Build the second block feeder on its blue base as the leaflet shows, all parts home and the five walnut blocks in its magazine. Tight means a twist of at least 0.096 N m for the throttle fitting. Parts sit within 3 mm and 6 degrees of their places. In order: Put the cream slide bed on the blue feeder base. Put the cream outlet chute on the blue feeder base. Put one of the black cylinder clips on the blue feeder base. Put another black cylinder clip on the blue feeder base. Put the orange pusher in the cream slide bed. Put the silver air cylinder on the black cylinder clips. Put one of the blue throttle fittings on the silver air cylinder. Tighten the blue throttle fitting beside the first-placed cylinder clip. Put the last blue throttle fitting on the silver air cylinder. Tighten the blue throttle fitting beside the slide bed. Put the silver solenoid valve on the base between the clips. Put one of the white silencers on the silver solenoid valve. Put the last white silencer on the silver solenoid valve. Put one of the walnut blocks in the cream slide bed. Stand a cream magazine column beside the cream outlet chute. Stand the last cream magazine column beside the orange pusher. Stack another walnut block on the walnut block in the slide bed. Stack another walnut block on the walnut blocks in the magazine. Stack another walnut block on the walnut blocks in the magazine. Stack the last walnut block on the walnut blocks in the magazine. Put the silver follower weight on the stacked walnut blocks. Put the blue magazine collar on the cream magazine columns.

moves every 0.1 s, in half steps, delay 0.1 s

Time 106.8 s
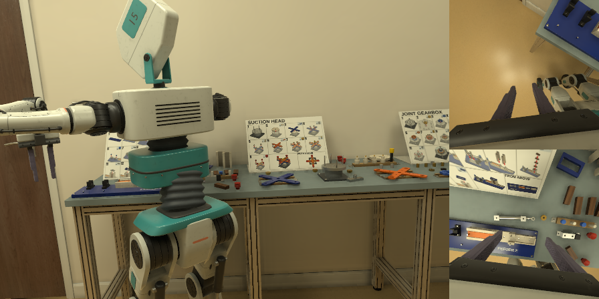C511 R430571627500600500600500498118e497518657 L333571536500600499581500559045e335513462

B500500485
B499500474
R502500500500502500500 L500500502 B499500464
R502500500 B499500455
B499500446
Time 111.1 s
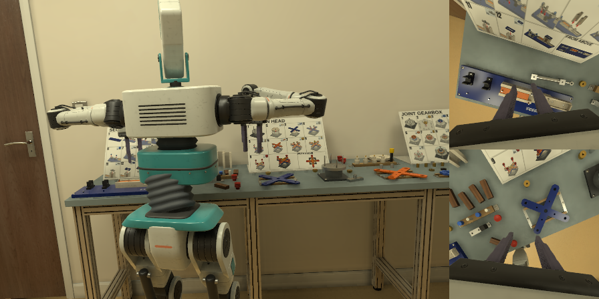C511 R532570604500600500585500447060e588519556 L392579628500600499588500547040e328520591

R538500493500484500500 L524512506500466500500
R538500493500484500500 L524514508500466500500
R538500493500484498500 L526514507500464500500
R538500493500484498500 L526514505500464500500
R538500493498484500500 L524514506500466500500
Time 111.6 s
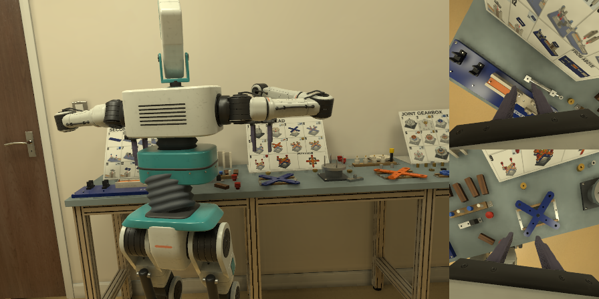C511 R543570602500600500592500461060e590519547 L399583630500600499567501574040e332524599

R538498491500484500500 L524512508500466500500
R538498491500486500500 L526512507500466500500
R538500491500486500500 L526514505500466500500e516506522
R540502493500484498500 L524514506500464500500
R540502493500484498500 L524514506502464498500
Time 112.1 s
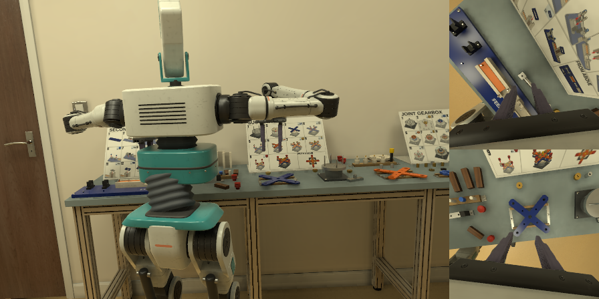C511 R554570600500600500597500475060e592518537 L407587632500600499539501592040e337527605

R538500493500484500500 L524514508502466498500
R538498493500484500500 L524514506500466500500
R538498493500484500500 L524514506500466500500
R538498493500484500500 L526512507500466500500
R536500493500486500500 L524512506500466500500
